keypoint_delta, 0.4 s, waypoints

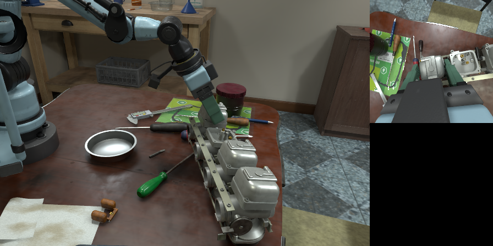R 76 294 606, 48 87 8, 17 0 -99, 65. Camera 424, 1 48 88, 100 -3 0

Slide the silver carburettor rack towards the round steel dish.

R499500499497500515502500487
